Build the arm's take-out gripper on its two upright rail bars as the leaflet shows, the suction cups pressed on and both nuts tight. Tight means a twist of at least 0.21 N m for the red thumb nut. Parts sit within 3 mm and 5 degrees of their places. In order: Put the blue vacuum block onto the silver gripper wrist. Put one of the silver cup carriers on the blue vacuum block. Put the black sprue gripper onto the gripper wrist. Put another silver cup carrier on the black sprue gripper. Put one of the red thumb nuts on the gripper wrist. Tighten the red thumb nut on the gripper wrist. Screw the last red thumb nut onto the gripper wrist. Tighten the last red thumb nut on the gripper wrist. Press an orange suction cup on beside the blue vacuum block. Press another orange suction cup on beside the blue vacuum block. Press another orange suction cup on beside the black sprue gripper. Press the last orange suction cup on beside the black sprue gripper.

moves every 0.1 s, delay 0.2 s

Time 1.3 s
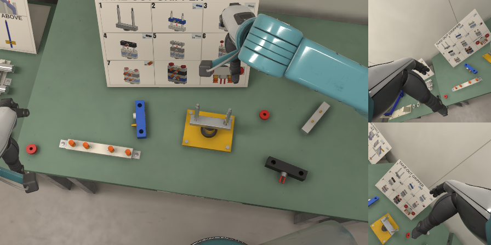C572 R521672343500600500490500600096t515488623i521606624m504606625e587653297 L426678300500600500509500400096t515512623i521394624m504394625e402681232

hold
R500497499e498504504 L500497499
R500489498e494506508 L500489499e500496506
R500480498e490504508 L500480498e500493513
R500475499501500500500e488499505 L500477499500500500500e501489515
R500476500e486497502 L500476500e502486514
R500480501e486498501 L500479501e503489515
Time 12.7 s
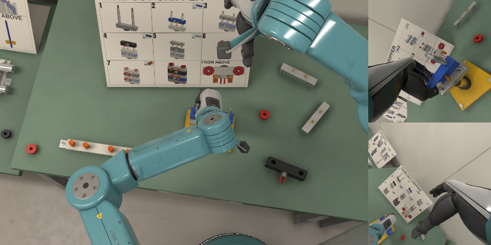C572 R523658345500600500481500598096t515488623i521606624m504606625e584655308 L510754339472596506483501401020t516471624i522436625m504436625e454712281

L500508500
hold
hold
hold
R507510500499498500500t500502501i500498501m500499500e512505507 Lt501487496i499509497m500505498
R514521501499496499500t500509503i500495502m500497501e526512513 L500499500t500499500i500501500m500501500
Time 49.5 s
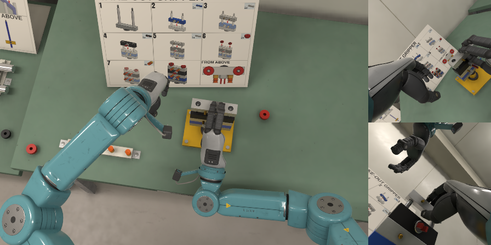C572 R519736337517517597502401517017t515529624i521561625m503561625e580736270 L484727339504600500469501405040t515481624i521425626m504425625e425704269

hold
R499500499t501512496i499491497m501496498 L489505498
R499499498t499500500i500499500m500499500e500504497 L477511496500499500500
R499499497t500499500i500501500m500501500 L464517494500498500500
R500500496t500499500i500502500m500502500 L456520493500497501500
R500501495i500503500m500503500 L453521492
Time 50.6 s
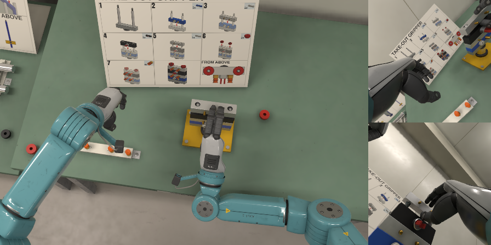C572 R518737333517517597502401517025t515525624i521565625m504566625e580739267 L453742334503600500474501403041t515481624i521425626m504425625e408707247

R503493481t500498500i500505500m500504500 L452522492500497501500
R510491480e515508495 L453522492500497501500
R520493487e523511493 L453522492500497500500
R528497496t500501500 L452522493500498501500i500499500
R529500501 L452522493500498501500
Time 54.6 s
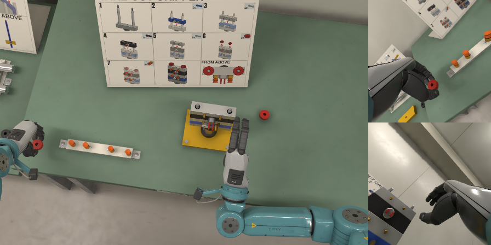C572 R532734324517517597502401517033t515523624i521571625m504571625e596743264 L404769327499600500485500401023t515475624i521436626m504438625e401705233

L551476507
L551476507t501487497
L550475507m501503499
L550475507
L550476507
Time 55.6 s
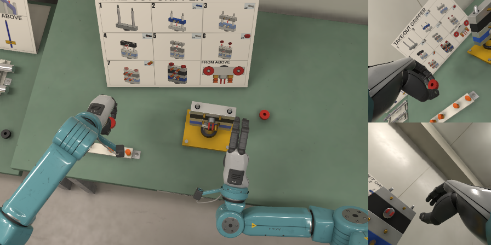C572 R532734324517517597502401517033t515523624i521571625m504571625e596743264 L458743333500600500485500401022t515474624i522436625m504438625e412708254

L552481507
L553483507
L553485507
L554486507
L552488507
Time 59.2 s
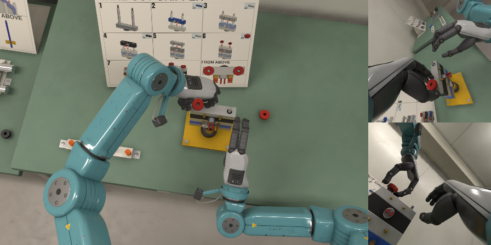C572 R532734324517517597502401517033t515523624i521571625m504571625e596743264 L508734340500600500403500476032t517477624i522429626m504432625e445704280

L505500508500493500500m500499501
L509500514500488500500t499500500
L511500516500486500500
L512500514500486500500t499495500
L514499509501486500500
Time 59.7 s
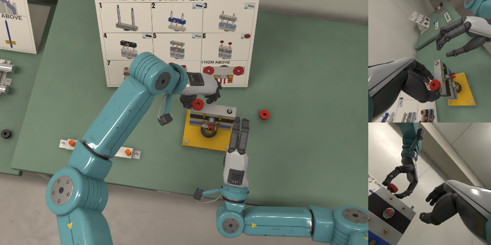C572 R532734324517517597502401517033t515523624i521571625m504571625e596743264 L510734344500600500407500464037t515482625i521430625m504430625e448703282

L516499503501486500500t503491500
L515500495500486499500t505491499
L512500488500486499500t508493500
L504501484500485500500t510498500
L495501485500485500500t508503501
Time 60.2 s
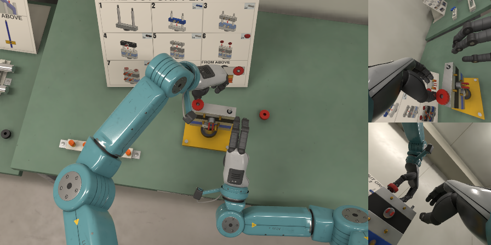C572 R532734325517517597502402517033t515523624i521571625m504571625e596743264 L516734346500600500418500442027t510472623i521430625m504430626e449704282

L487501491500485500500t504505501
L484501496500486500500t501506501
L484501501500486500500t498508501
L484500505500486500500t495509501
L485501509500486501500t492507501
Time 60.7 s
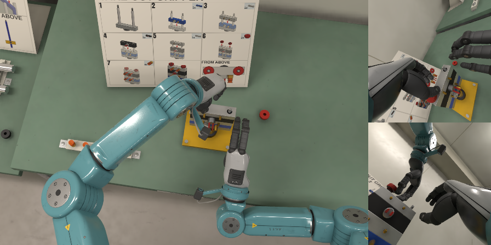C572 R532734324517517597503401517033t515523624i521571625m504571625e596743264 L513734341500600500436500423027t523471624i521430625m504430626e442706279

L486501512500485501500t491504500
L490500516500485500500t490498500
L495499517500486500500t491493499e508494504
L503499516501486500500t493490499e512493506
L510499513501486500500t498489499
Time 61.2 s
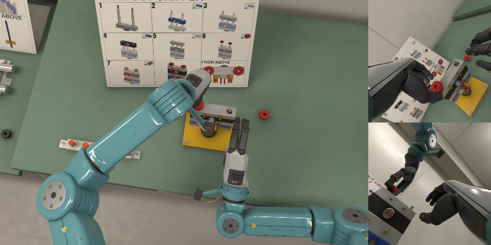C572 R532734324517517597502401517033t515523624i521571625m504571625e596743264 L507734346500600499459499409042t515486625i521430625m504430626e443705279

L513500506500486500500t502491499
L515499499500486500500t506492499
L513500491500486500500t508496500
L508500485500486500500t509502501
L500501483500486500500t507507502
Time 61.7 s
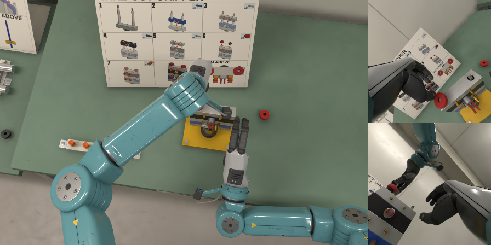C572 R532734325517517597502401517033t515523624i521571625m504571625e596743264 L511734350500600500484500401024t509469622i521430625m504430626e451703282

L493502485500486501500t504511503
L487502489500486501500t500513503
L484502493499485501500t496514502
L482502497499485501500t492512501
L482501501499486501500t491507500
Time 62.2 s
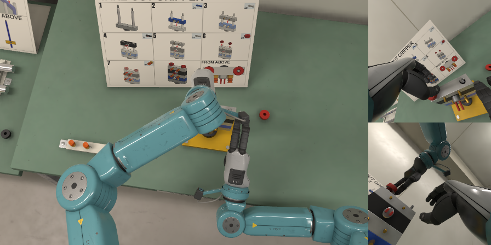C572 R532734324517517597503401517033t515523624i521571625m504571625e596743264 L510734343501600501509501400029t524474624i521430625m504430626e451705282

L483501505500486500500t490500500
L486500509500486500500t492495500
L491500513500486500500t495491499
L498500515500486500500t499490499
L506500513500486501500t503491499
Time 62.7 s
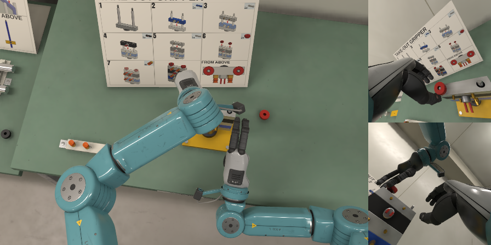C572 R532734324517517597502401517033t515523624i521571625m504571625e596743264 L502734345500600500535500406040t511485625i521430625m504430626e452705282

L512500508500486501500t505493500e526491507
L516499500500486500500t508496500e523489506
L516499493500486500500t509501501e519489505
L511500487500485500500t507505502e512490503
L506501483500485500500t504510503e507491502
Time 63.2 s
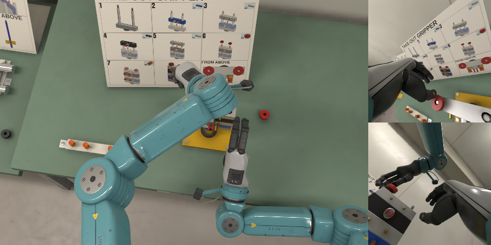C572 R532734325517517597502401517033t515523624i521571625m504571625e596743264 L505734349500600500558500419024t512468622i521430625m504430626e463700285

L504501479500486500500t500512503e505493502
L503501479499488501500t495513502e503494501
L500501486499493501500t493510501
Lt495503500
L500500499t497498500
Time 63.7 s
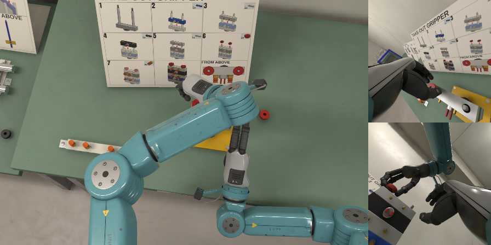C572 R532734324517517597502401517033t515523624i521571625m504571625e596743264 L508734340500600501576501435034t519478625i521430625m504430626e466697286

Lt499496499
hold
hold
L495501501500498500500e496497500
L487502501500497500500e490494500
L481502501500496500500e485491499
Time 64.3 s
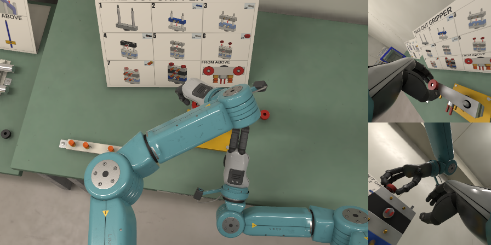C572 R532734324517517597502401517033t515523624i521571625m504571625e596743264 L508734340500600500577500436032t515477624i521430625m504430626e465696286

L480502502500495500500e485489499
L482501507500495500500t499493500e491488500
L487501513500495500500t501490499e499487501
L495500517500495500500t504489499e509486502
L504500517500495500500t507490499e517487502
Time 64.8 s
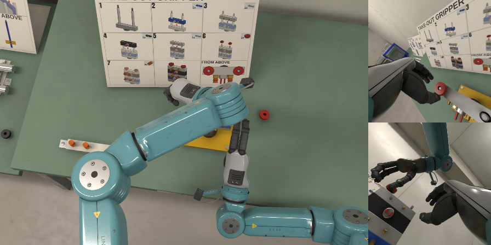C572 R532734324517517597502401517033t515523624i521571625m504571625e596743264 L500735341500600500581500442038t510483625i521430625m504430626e460691286

L513500513500496500500t508495500e523491502
L518500506501496500500t508500501
L517501497501496500500t505504501
L514501490500495500500t502507501
L508501486500495500500t499509502e503496500
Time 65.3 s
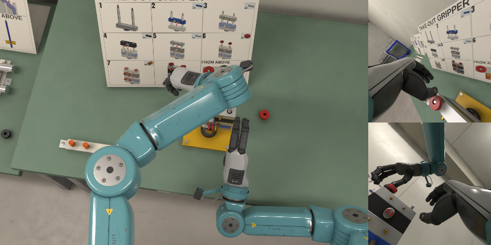C572 R532734325517517597503401517033t515523624i521571625m504571625e596743264 L503735347500600500586500449023t518468623i521430625m504430626e469687287

L503501484500496500500t495511502e496493500
L497501485500496500500t492511502e492494500
L492501486499496500500t491508501e490496500
L487501490499496500500t490502500e487495499
L484500495499496500500t490496499e488491499
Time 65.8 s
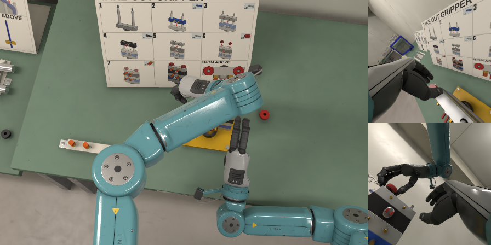C572 R532734325517517597503401517033t515523624i521571625m504571625e596743264 L506735341500600501590500456037t523482625i521430625m504430626e468685287

L483500502500495500500t491492498e492489499
L484500509500495500500t495489498e498493500
L491500514500495500500t500488498e506498500
L500500517500496500500t505490499e518500502
L509501515500496500500t507494500
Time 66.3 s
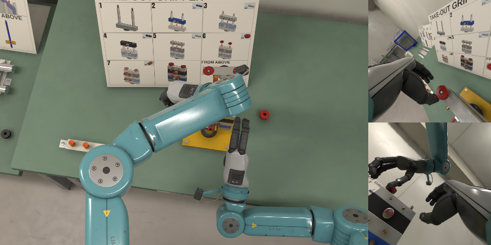C572 R532734324517517597502401517033t515523624i521571625m504571625e596743264 L498735341500600500593500463036t506481624i521430625m504430626e465681286

L516501509500495500500t509499501
L518501501500495500500t508503502
L517502493500496500500t507507502
L513502488500496500500t503511503
L508502485500496500500t499514503e500498500
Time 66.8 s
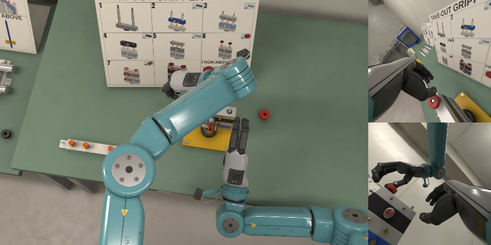C572 R532734325517517597502401517033t515523624i521571625m504571625e596743264 L503734345500600500596500472021t517466622i521430625m504430626e476682287

L503502483500496500500t494516503e494496500
L498502483499497500500t491515502
L491501485499496501500t490508501
L485501491499496501500t489500500
L484501498499496500500t489494499
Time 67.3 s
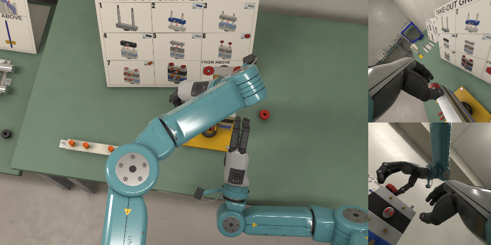C572 R532734324517517597503401517033t515523624i521571625m504571625e596743264 L505735339500600501598500479041t522486625i521430625m504430626e473681287

L483501505500495500500t492489499
L485500513500495500500t497487499
L490500520500495500500t503488499
L501501522500495500500t508490499
L514501519500496500500t508495500
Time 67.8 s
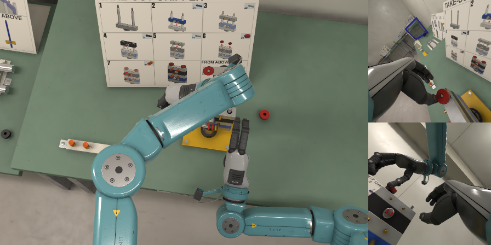C572 R532734324517517597502401517033t515523624i521571625m504571625e596743264 L497734340500600500599500487035t504480624i521430625m504430626e472682287

L522500509501496500500t506500501
L525500498501496501500t503503501
L521500489500496501500
L514500481500496500500t501500500i500499501m500501500
L506500483t500495500i500504501m500506500
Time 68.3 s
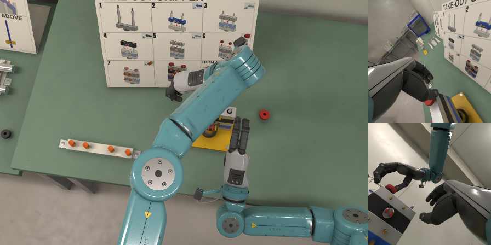C572 R532734324517517597503401517033t515523624i521571625m504571625e596743264 L506735345500600500600500495030t515475624i521430625m504430626e489684285

L501500491500503500500i500509500
L500501497500504500500t499500500i500506500m500506500
Lt500498499i500502499m500501499
Lt501486496i500508497m500503498
Lt502475492i499514495m500505497
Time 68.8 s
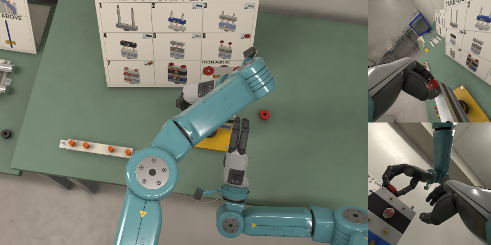C572 R532734324517517597502401517033t515523624i521571625m504571625e596743264 L508735340500600501600500494025t515475625i521434626m504436626e483683286

Lt503470490i499518494m500508497
L500499500500509500500e491495502
L500499500500521500500e478486502
L499499500500527500500t502473490i499519494m501508497
L499500500500525500500e474487500
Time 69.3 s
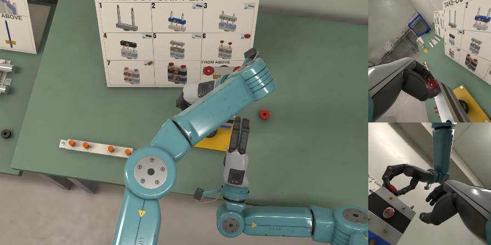C572 R532734324517517597503401517033t515523624i521571625m504571625e596743264 L508735340500600500599500485021t516471624i521434625m504436625e479681286

L499500501500522500500
L499500501499522500500
L499500501499522500500
L499500501500521500500t499473490
L499500501500521500500
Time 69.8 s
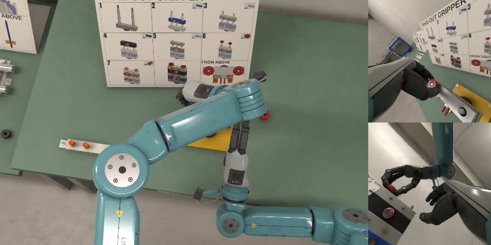C572 R532734324517517597502401517033t515523624i521571625m504571625e596743264 L508735340500600500583500444021t518471624i521434626m504437624e467677286

L499500501500522499500
L499500501500522499500
L500500501500522500500
L500500501500518500500t497473490i500519493
L500500501500513500500
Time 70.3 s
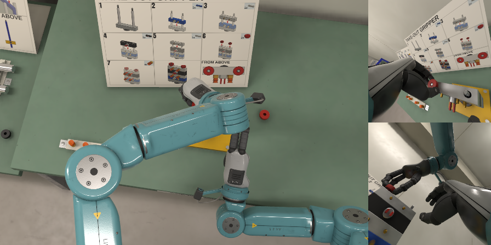C572 R532734324517517597502401517033t515523624i521571625m504571625e596743264 L508735340500600500555500417021t519471624i521434626m504437624e457676285

L500500501500509500500
L500500501500508500500
L500500501500507500500t495473489
L500499501500507500500
L500500501500508500500
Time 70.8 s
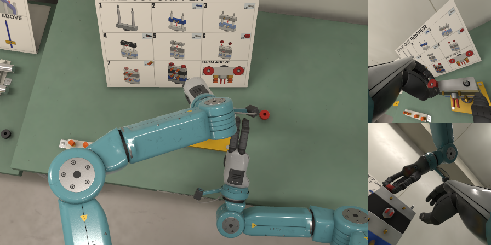C572 R532734324517517597502401517033t515523624i521571625m504571625e596743264 L508735340500600500537500407020t519471624i522435625m504437624e452676284

L500500501500508500500
L500500500500497500500
hold
hold
hold
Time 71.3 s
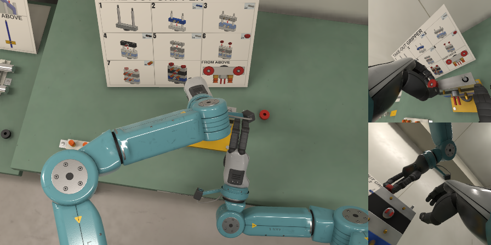C572 R532734324517517597502401517033t515523624i521571625m504571625e596743264 L508735340500600500533500406020t517471624i522435625m504437624e451676284

hold
L500500500500511500500
L499500500500521500500
L499500500500525500500
L500500500500524500500t496474490e482498493
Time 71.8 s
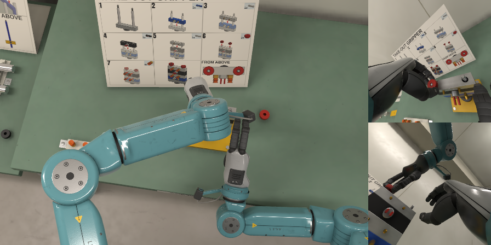C572 R532734324517517597502401517033t515523624i521571625m504571625e596743264 L508735340500600500520500402020t517471624i522435625m504437624e448677283

L500500501500516500500
hold
Lt492474490
hold
R502500500 Lt494480493i498514495m501505498
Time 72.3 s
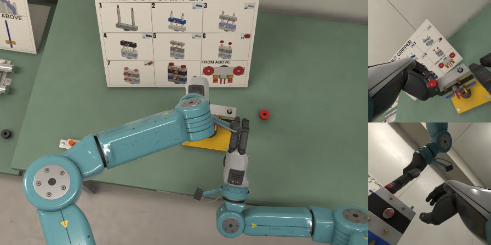C572 R532734324517517597502401517033t515523624i521571625m504571625e596743264 L508735340499600500498500400020t520471624i522435625m504438624e443676281

R511500497 L500500500500499500500t497493499i499505499m500502500
R522500494 L500500501500497500500t500501500i501500500m500499500
R534501491 L500500501499496500500t500501500i501499500
R543501489e542496493 L500499501499497499500t499501500i501498500m500498500
R547500488e546497485 L500491501500498499500t499501500i500497500m500497500
R548499488e546499478 L500482500t498505500i500494500m500493500
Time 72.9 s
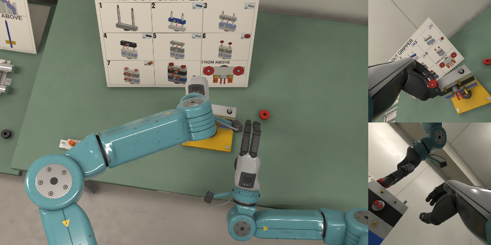C572 R543734321517517597502402517033t515523624i521571625m504571625e609742262 L508735340500600500503500400024t521474624i522433625m503436625e444676281

R548500487e545495477 L500478500t496506499i499495500m500492500
R548500487e544488480 L500481500t496505500i499496500
R547500488e542483481 L500489500t497502500
R545501488e539482481 Lt498500500m501499501
R536501490e530484484 L500500500
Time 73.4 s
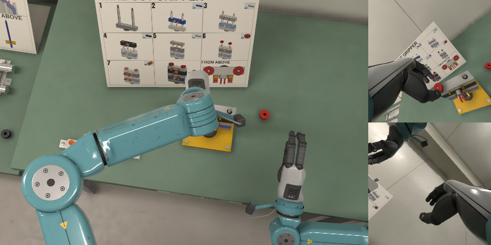C572 R568734314517517597502402517033t515523624i521571625m504571625e634738250 L508726340500600500504500400038t517480624i522427626m503428625e444672280

R525500494
R513500497
R504500499
hold
hold
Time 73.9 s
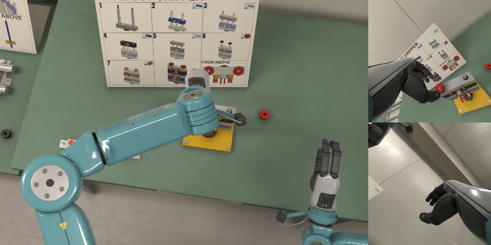C572 R582734310517517597502401517033t515523624i521571625m504571625e643732245 L508726340500600500504500400038t516480624i521427626m504427626e444672280

B502496500
B507485500
B514471500
B519462500
B520461500
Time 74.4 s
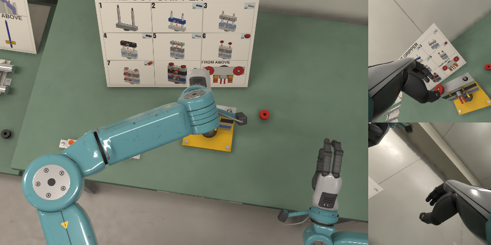C572 R585734312517517597502401517033t515523624i521571625m504571625e649732248 L511726342501600500504500400038t516480624i521427626m504427626e450672283

B516469500
B508483500
hold
hold
hold
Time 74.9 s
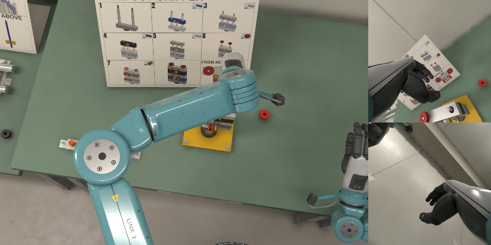C572 R602734321517517597503402517033t515523624i521571625m504571625e663732255 L528726351500600500504500400038t516480624i521427626m504427626e464672291

hold
hold
hold
L501501500m500499500
L507509500500501500500
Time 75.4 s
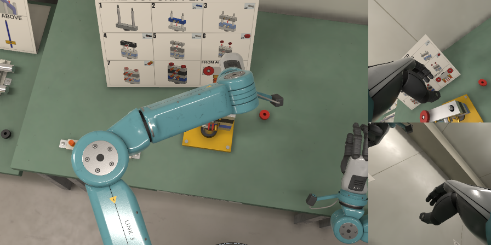C572 R601734320517517597502401517033t515523624i521571625m504571625e662732255 L527726350500600500504500400038t516480624i521427626m504427626e463672290

L514519500500503500500t500501500i500499500
L522530500500504500500
L528538500500505500500m500499500
L530541500500505500500e524521509
L531541500501506500500i500499500e526521508
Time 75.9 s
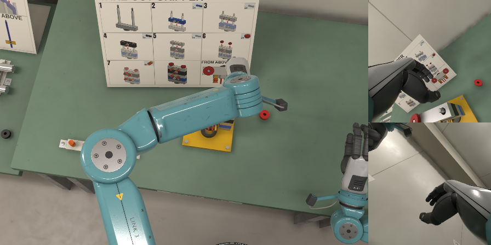C572 R601734320517517597502401517033t515523624i521571625m504571625e662732255 L534736350500600500500500400039t515480624i521426626m504426626e470679294

L530541499501506500500e528523507
L530541499500505500500t500501501m500499500e526525504
L530541500500505500500e528526502
L529539500501505500500t500501500e527525500
L524531499501505500500e523520499
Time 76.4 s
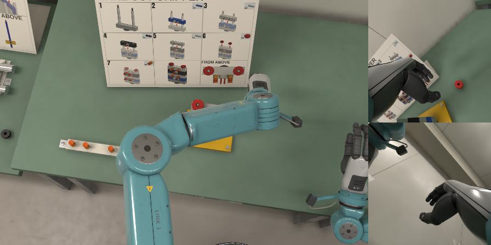C572 R601734320517517597502401517033t515523624i521571625m504571625e662732255 L550757350500600499490499400041t515481625i521425626m504425626e485691296

L517522499e516514498
L508511500
L502504500500501499500
hold
L500500500500500500500
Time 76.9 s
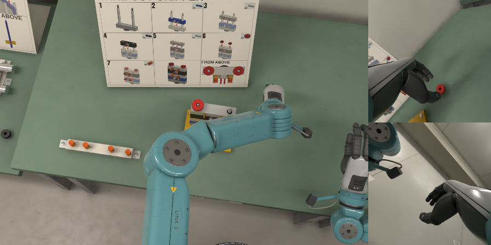C572 R601734320517517597503401517033t515523624i521571625m504571625e662732255 L559770349500600500485500401042t515482624i521425626m504424626e492698296

hold
hold
L499511501
L499522502t500498500i500502500m500502500
L499526501t500496499i500503499m500502499
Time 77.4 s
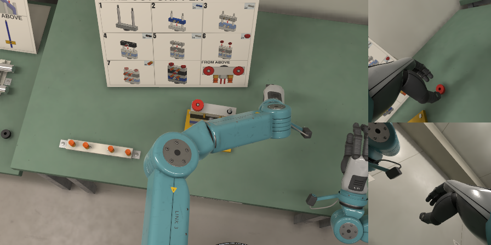C572 R601734320517517597502401517033t515523624i521571625m504571625e662732255 L560770350500600500484500401042t515482624i521425626m504424626e493699296

L500523500t500498500i500503500m500503500
L500514500t500496500i500505500m500505500
L500506500m500505500
Lt500496500i500505500m500506500
L500501500t500496500i500505500m500505500
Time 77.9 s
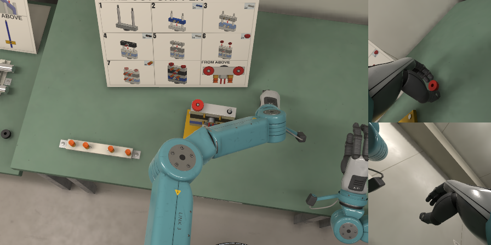C572 R601734320517517597502401517033t515523624i521571625m504571625e662732255 L559781350500600500484500401034t516478624i521430625m504429626e495705294

L500501500i500505500m500505500
Lt499496500i500505500m500506500
L500501500t499501500i499500500m500506500
Lt500497499i499502499m500501499
Lt501491498i500505498m500501498
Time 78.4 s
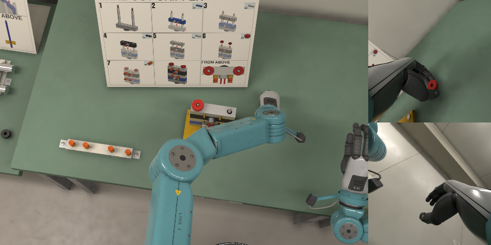C572 R601734320517517597502401517033t515523624i521571625m504571625e662732255 L559781350500600500484500401025t515475625i521435626m504436626e495705294

Lt501487497i500507498m500501498
L500499500t501490498i500505499
L500490500
L499480500i499506498m500503499e494485504
L494468498e487477505
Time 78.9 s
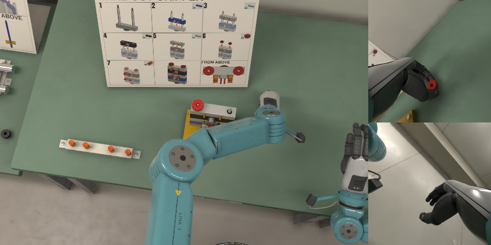C572 R601734320517517597502401517033t515523624i521571625m504571625e662732255 L559781350500600500484500401023t515474624i521435625m504436625e494705295

L489460496e480473504
L487454494e476471503
L485454493t501489498i500507498e475470501
L483454493t501488497i500508498m500504499e475470499
L482453492i500509498e476471497
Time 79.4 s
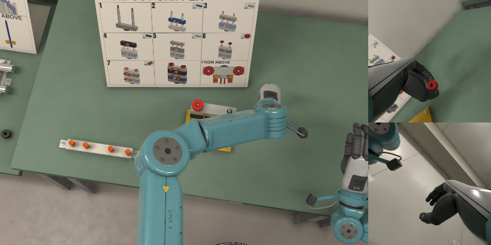C572 R601734320517517597502401517033t515523624i521571625m504571625e662733255 L555762348500600500484500401023t515474624i521436625m504436625e484691296

L481456491e476473495
L480459491e475476493
L480466492e479480493
L480473492e479483492
L474478489t501490498i499507498m500503499
